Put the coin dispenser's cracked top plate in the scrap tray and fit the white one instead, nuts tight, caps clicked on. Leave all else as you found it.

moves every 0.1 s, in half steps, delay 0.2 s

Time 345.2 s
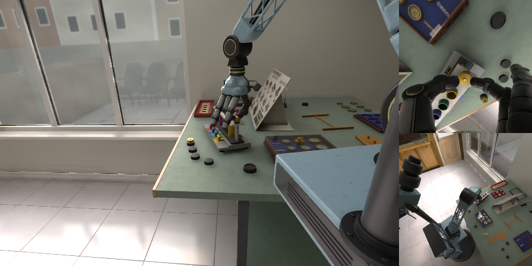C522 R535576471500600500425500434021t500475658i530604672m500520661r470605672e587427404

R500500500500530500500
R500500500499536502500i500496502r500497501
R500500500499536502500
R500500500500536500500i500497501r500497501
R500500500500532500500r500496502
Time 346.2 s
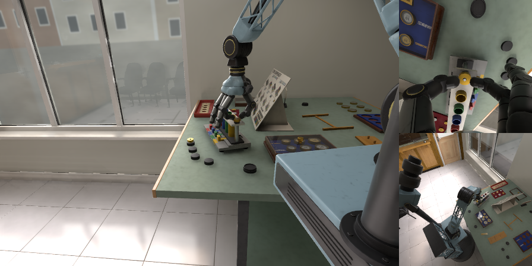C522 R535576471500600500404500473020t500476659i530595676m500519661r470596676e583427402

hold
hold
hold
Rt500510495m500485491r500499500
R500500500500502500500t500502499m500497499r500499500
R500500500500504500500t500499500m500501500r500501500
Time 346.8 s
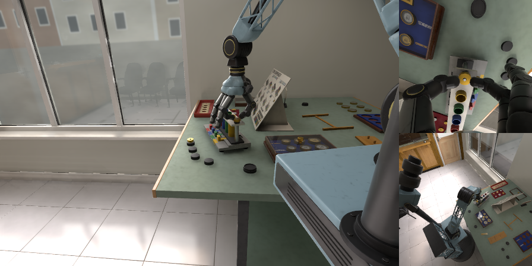C522 R535576471500600500404500471020t500476659i530595676m500519661r470595676e583427402

Rr500501500
R500500500500504500500t500498500m500502500
R501498498m500502500
R498482499t500496500i500512494m500505500r500512494
R494466501t500496499i500520489m500506499r500517491
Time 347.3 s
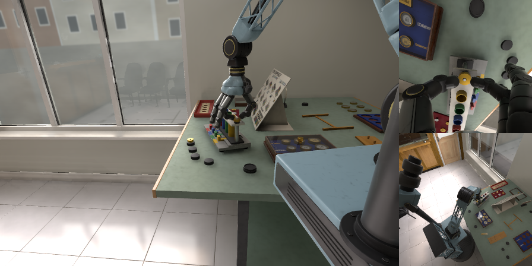C522 R535576471500600500403500474023t500474659i530595676m500521661r470596676e583427402

R476460508500502500500i500520488r500519488
R454466516i500516489r500515490
R432482525500502500500i500511491m500501500r500512490
R417498530500504500500t500501500i500508494r500508493
R410512533500504500500r500505496
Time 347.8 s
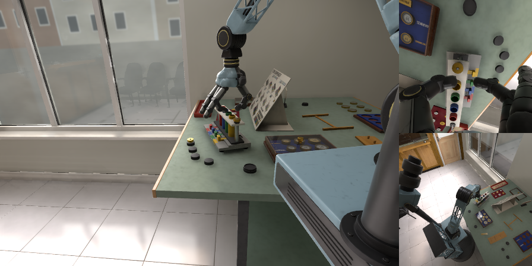C522 R525567474500600500403500475032t500471658i530620661m500527660r470619661e580426401

R409522535500504500500
R412530534500504500500i500501499r500501499
R413536533501504503500
R414546531
R420556530502504501500r500504496
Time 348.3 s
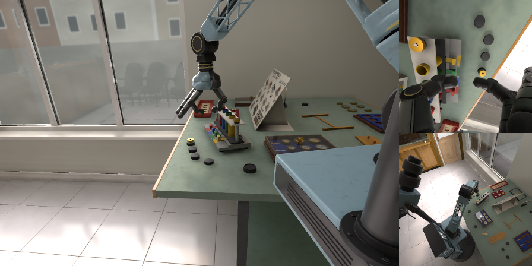C522 R501574483500600499402500479031t500472658i530624657m500527660r470622659e566439413

R433566524r500505496
R448570519
R469564511r500503497
R485558505
R494544501
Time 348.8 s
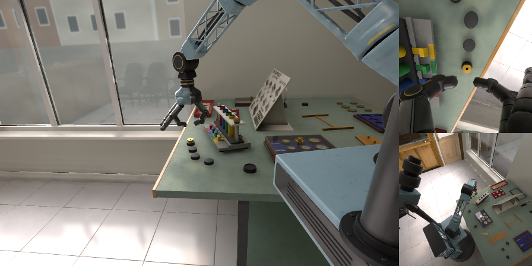C522 R484591489501600498402500481031t500472658i530625657m500527660r470625657e552455423

R500528500
R503512499502502501500
R501504498
hold
hold
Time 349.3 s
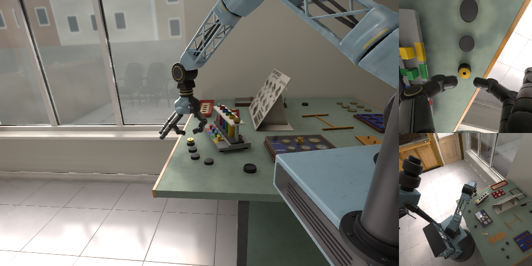C522 R483598489500600499402500482031t500472658i530625657m500527660r470625656e550459425

R502510501
R502520501t500502499i500498502m500497499r500498502
R501528498t500501500i500500501m500499500r500500501
R501526498
R501520498
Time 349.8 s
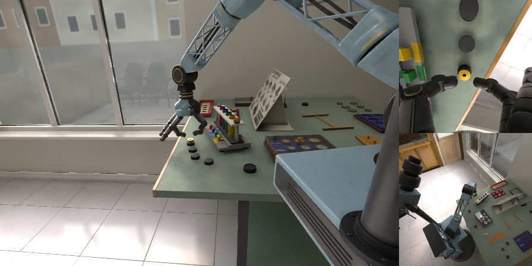C522 R484603489500600499402500482029t500473657i530625657m500525660r470625657e549460426

R503514499i500501499
Rr500501499
R500502500
hold
R500500500
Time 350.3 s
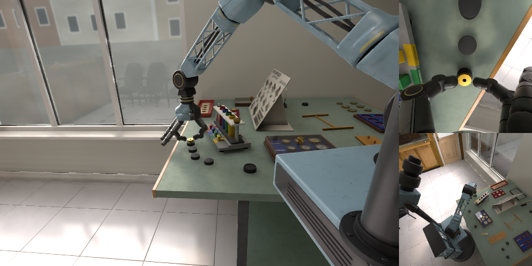C522 R484605489500600499402500482029t500473658i530623658m500525660r470623658e549462427

Rt500501500m500499500
R503498499t500505500m500495500
R503498499
Rt500504500m500495500
R500498500t500503500m500495500
Rt500499499i500501499m500498499r500501499
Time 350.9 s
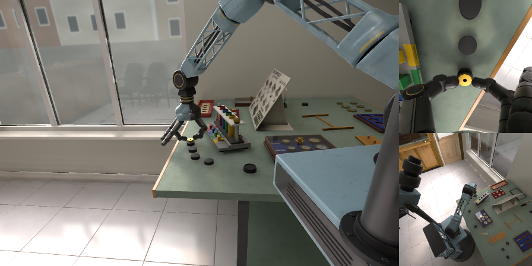C522 R484605488500600500402500482022t500476658i530623658m500522660r470623658e549462427

Rt500501498i500499501m500496497r500499501
Ri500497503r500497503
Rt500504498i500496504m500495498r500496504
Ri500495504r500495504
R500498500t500505498i500494504m500494498r500494504
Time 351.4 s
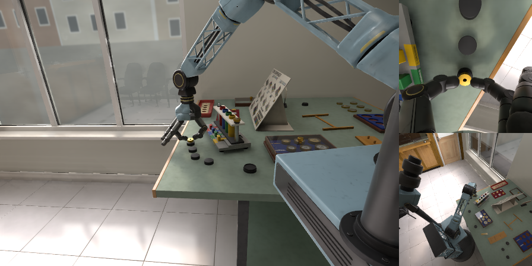C522 R484605488500600499402500482021t500475658i530621660m500520659r470621660e549462427

R500496500i500495504m500493498r500495504
R500492500t500506498i500497502m500492497r500497502
R500486500i500499501m500491496r500499501
R502482501t500507497i500498501m500490495r500498501
R501474503i500496502r500496502
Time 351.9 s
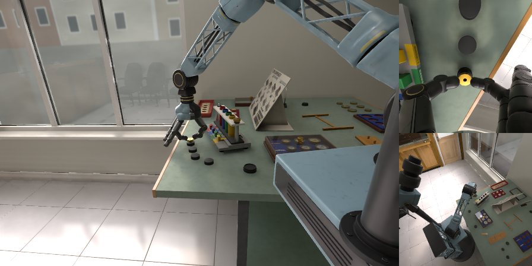C522 R484604488500600500402500482020t500476658i530611668m500520660r470611668e549461426

R501460503500498500500
R506444509500496500500i500494503r500494503
R516432515500492500500i500493504r500493504
R528426527499486502500i500492504r500492504
R536422540499482502500
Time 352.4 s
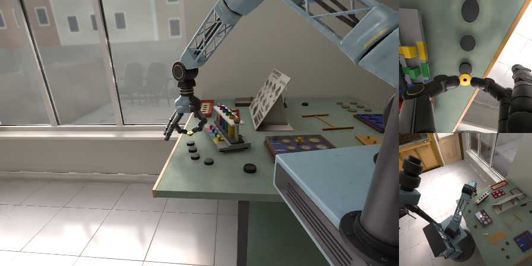C522 R485593490500600500402500480020t500476658i530605671m500520660r470605671e553455424

R545428552498478499500i500495502r500495502
R548434559498474499500i500496502r500496502
R553444566500470500500
R557450571500470500500
R560458573500470500500
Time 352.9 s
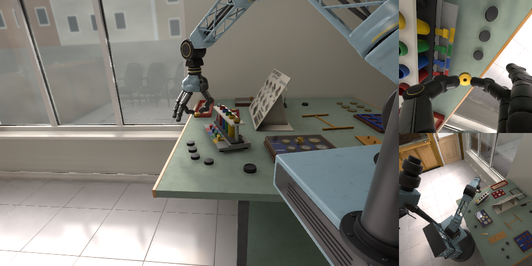C522 R496574503499600499409499460020t500476658i530596676m500520660r470596676e566452426

R559464575500468500500
R562468577500466500500
R562476577500466500500
R560490573501468498500
R552502564501470498500
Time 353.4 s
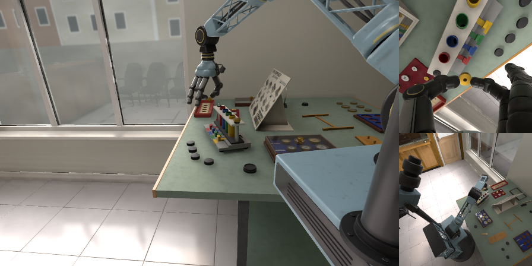C522 R512563524499600499426499433020t500476658i530595676m500520660r470595676e576459434

R536520544500480500500
R523536527502490501500
R509538513503494499500
R501526503
R498514499
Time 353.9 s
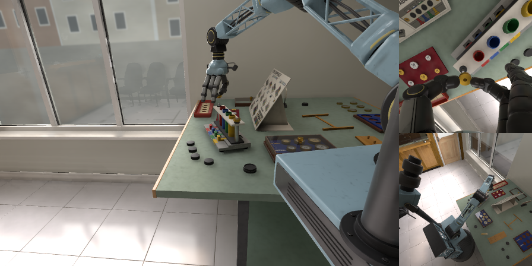C522 R523568537500600499440499420020t500476658i530595676m500520660r470595676e579467441

hold
hold
hold
R500502500500510500500
R499506502500524500500
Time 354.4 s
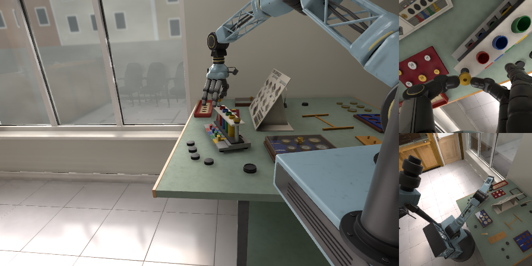C522 R522570537500600499441500419020t500476658i530595676m500520660r470595676e579468441

R499508502500534500500
R500506500500536500500
R502504501500536500500
R502504501500536500500
R500504500500536500500
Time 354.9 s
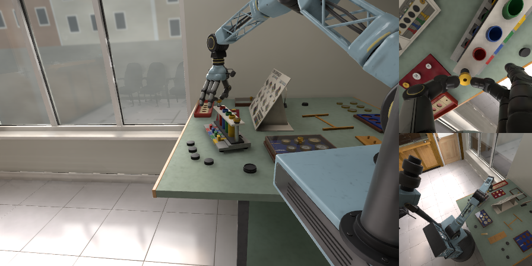C522 R522572537500600499420499440020t500476658i530595676m500520660r470595676e577468441

R501504498500536500500
R500504500500536500500
R502506501500536500500
R500504500500536500500
R500504500500536500500
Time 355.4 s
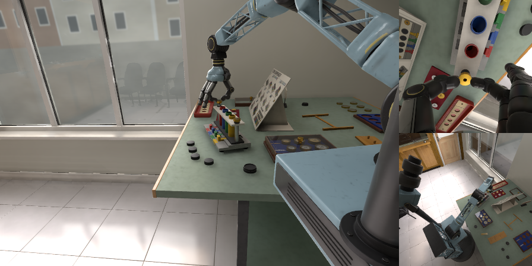C522 R522573537500600499404499471020t500476658i530595676m500520660r470595676e574468440

R500504500500536500500
R502504501500536500500
R501502498500526500500
R501500498500512500500
hold
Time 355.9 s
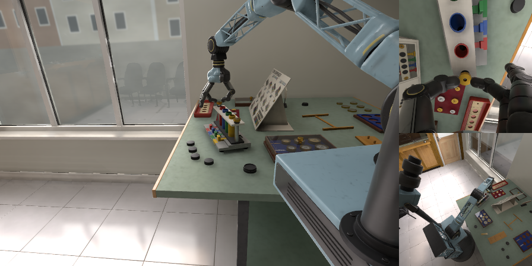C522 R522575537499600499400499503020t500476658i530595676m500520660r470595676e571467439

R502498501
hold
R502500501500506500500
R502502501501516498500
R502502501501538498500
R502502501500568500500
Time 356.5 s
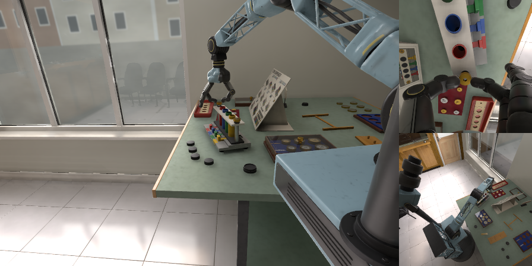C522 R522575537500600500400500510020t500477658i530595676m500520660r470595676e571467439

R501502503500586500500
R502502501500590500500
R502502501500590500500
R502502501500590500500
R502502501500592500500
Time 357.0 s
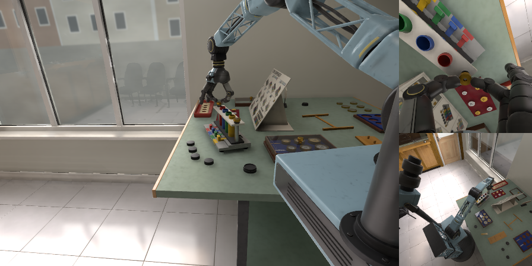C522 R522575537499600500435500576020t500477658i530595676m500520660r470595676e564466437

R502502501501592498500
R502502501501590498500
R502502501500590500500
R503502499500590500500
R504502500500590500500
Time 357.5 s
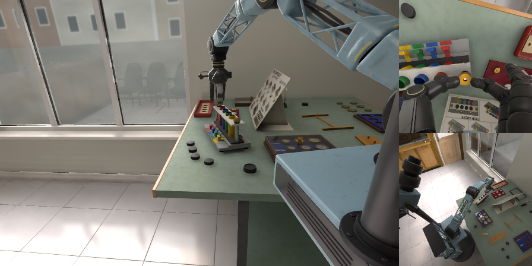C522 R523575537500600500515500599020t500476658i530595676m500520660r470595676e557467434

R503502499500590500500
R503502499500590500500
R503502499501590498500
R503502499501590498500
R501502498500590500500
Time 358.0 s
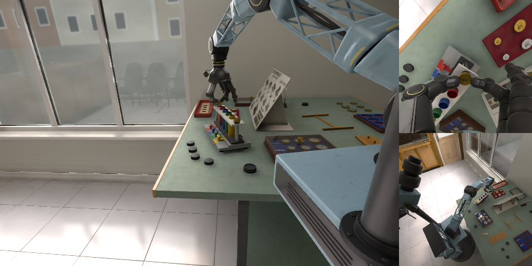C522 R523575537500600500585500552020t500476658i530595676m500520660r470595676e550467431

R501502498500588500500
R501502498500586500500
R501502498500586500500
R501502498498586499500
R501502498498564499500
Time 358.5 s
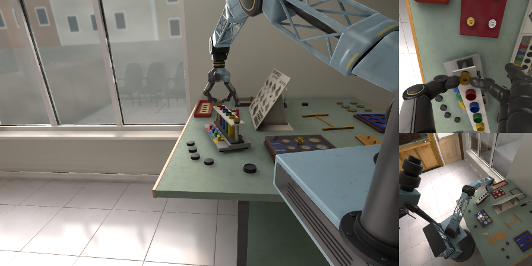C522 R523575537500600501596500471020t500476658i530595676m500520660r470595676e544469429

R501502498500528500500
hold
hold
R500500500500500500500
hold
hold
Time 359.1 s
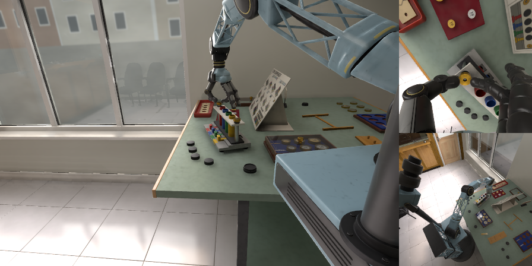C522 R523575537500600500583500444020t500476658i530595676m500520660r470595676e542470428

hold
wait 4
R501500498500496500500t500506497m500491496
R501502498500486500500t500503499m500496499
R501502498500458500500t500499500m500501500
R501502498500428500500
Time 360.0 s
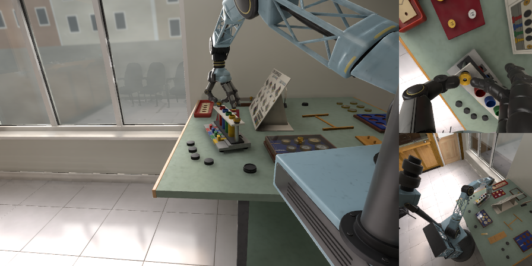C522 R523575537500600500586500448020t500476658i530595676m500520660r470595676e542470428

R500502500500414500500t500499500
R502498501500412500500t500499500m500502500
R501500503500412500500t500498500m500502500
R499500502500412500500t500497500i500508496m500504500r500508496
R500500500500412500500i500517491r500517491
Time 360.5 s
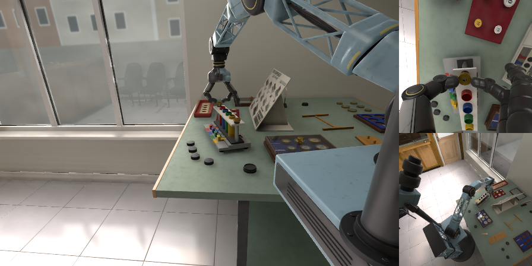C522 R523575537500600500597500522024t500475658i530595676m500522660r470595676e548468431

R500500500500412500500i500520488r500520488
R500500500500414500500i500519487r500519487
R500498500500414500500
R500498500500412500500i500508493r500508493
R500498500500412500500i500504496r500504496
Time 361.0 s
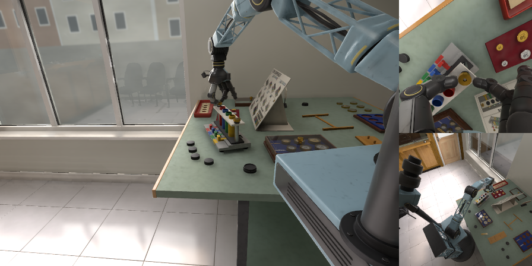C522 R523575537500600501548499588029t500472658i530620661m500525660r470620661e555467433

R499500502499414502500i500503497r500503497
R500500500499414502500i500503497r500503497
R500500500500414500500i500503497r500503497
R498498499500414500500
R498498499500412500500i500503497r500503497
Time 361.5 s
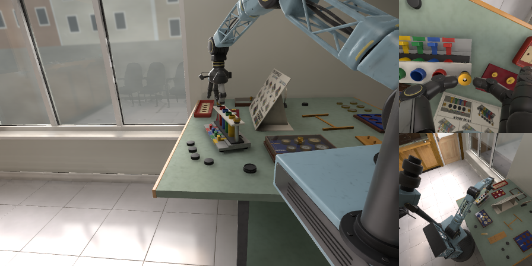C522 R523575538500600500467499594030t500472658i530620661m500525660r470620661e562466436

R501500498500412500500i500503497r500503497
R501500498500414500500i500503497r500503497
R499500497500414500500i500503497r500507494
R500500500500414500500
R500500500500412500500r500508493
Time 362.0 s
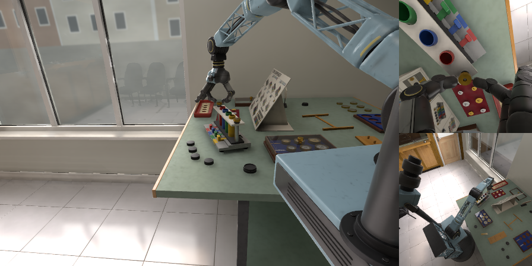C522 R522575537500600500408500539030t500472658i530617664m500525660r470618663e569467438

R501500498500412500500r500503497
R499500497500414500500
R501500498500414500500
R500500500500414500500
R503500499500414500500
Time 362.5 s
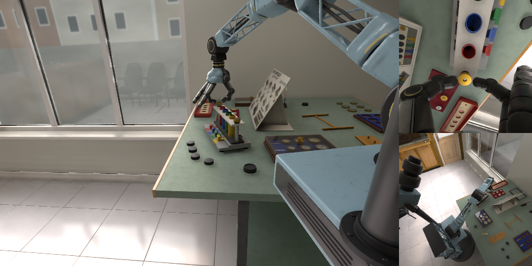C522 R522575537500600500410500457030t500472658i530616665m500525660r470625657e575468441

R501498498500430500500
R501498498500464500500
R500500500
hold
hold
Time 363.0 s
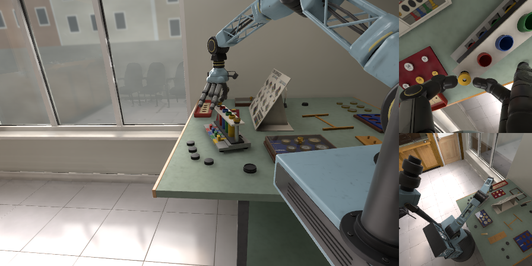C522 R522575537500600500441500419030t500472658i530616665m500525660r470625657e579469442

R500498500500502500500t500504500i500509492m500497500
R500498500498504499500t500505500m500495500
R499500502t500505500m500495500
R499500502500504500500t500504500m500495500
Rt500498500m500495500
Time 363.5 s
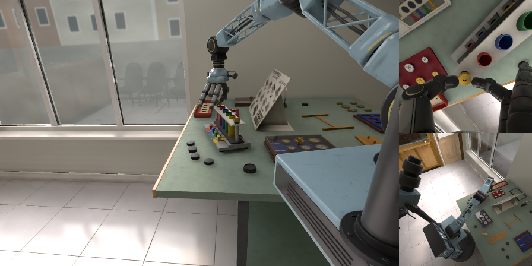C522 R522575537500600499439499421022t500476658i530620661m500521660r470625657e579470442

R499500497500508500500t500500499m500497499r500499501
R500500500500540500500t500502498i500502498m500495497r500495504
R499500502500572500500t500506497i500497502m500492495r500493506
R499500502500586500500i500494505r500492506
R499500502500588500500t500507497i500494505m500490495r500492506
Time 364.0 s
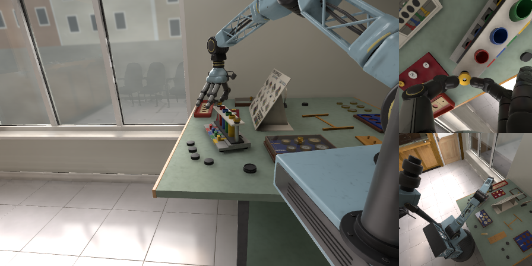C522 R522575537500600499414499449020t500475658i530615665m500519660r470620661e577469441

R499500502500586500500i500496503r500492506
R502500501500586500500i500496502r500492505
R502500501500588500500i500497502r500492505
R502500501500588500500i500497502r500492505
R502500501500586500500i500495503r500492505
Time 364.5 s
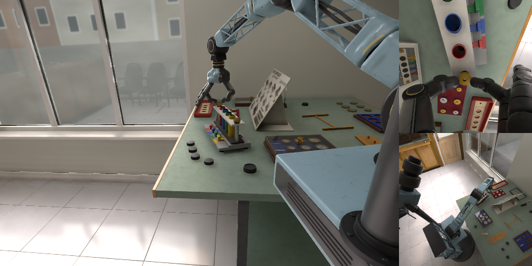C522 R522575537499600499402500522020t500476658i530609670m500519660r470608669e570467439

R500500500500586500500i500496502r500492505
R500500500500588500500r500492504
R500500500501588498500i500497501
R502500501501586498500i500495502
R502500501500586500500i500495503r500498501
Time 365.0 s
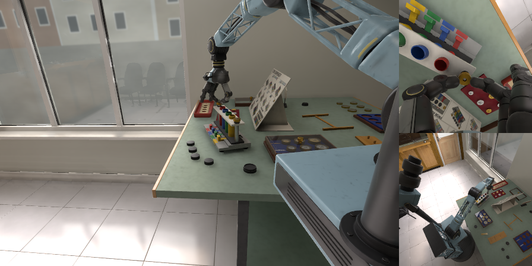C522 R522575537499600500451500587020t500476658i530604672m500520660r470597675e563467436

R502500501500588500500i500494503
R502500501500588500500
R503500499501586498500
R503500499501586498500
R503500499500588500500
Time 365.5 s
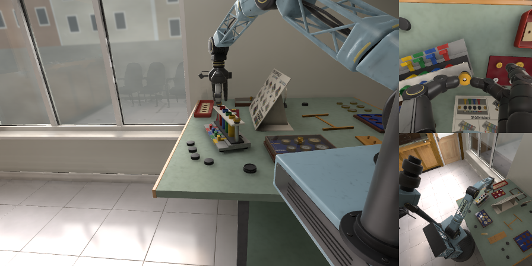C522 R523575537500600500532500595020t500476658i530596676m500519660r470595676e556467434

R501500498500588500500
R501500498501586498500
R500500500501586498500
R500500500500588500500
R501500498500588500500
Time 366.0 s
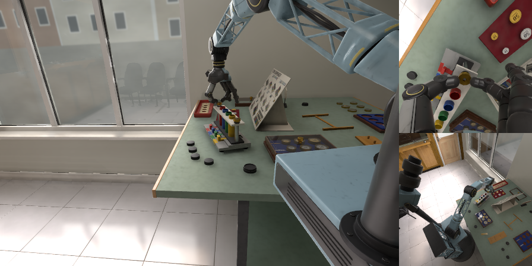C522 R523575537500600500592499540020t500476658i530596676m500519660r470595676e550468431

R501500498500586500500
R500500500500586500500
R500500500501588498500
R500500500501570498500
R500500500500534500500
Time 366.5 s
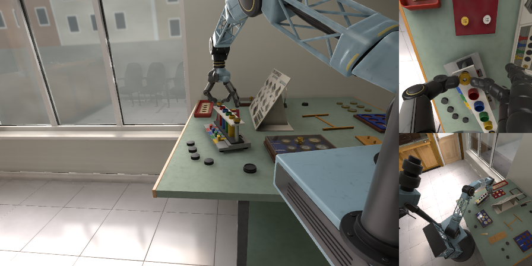C522 R523575537500600500591500458020t500476658i530596676m500520660r470595676e543469429

hold
R500500500498500499500
hold
R500500500500500500500
Rt500504498i500499500m500494497
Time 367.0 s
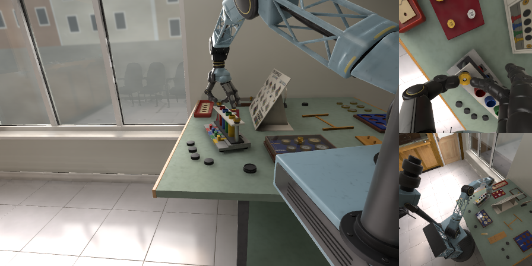C522 R523575537501600500583499445020t500476658i530596676m500520660r470595676e542470429

R502500501500496500500t500501500i500499500m500499500
R502500501500476500500t500499500i500501500m500501500
R502500501500444500500i500501500
R500500500500420500500t500498500m500502500
R500498500500412500500t500498500m500502500
R500498500500412500500t500495500m500505500
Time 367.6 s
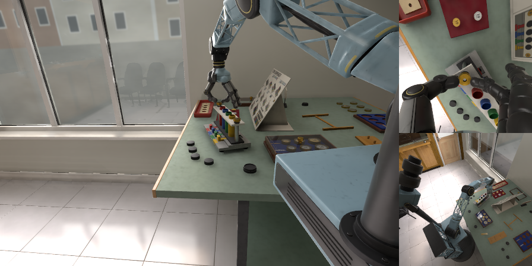C522 R523575537501600500596499471022t500475658i530596676m500520660r470595676e545469430

R500500500500414500500t500497500i500514492r500514492
R502500501500414500500t500499500i500520488r500517491
R500500500499412502500i500520487r500519488
R501498503499412502500i500515489r500516489
R499498502500414500500i500510492r500512490
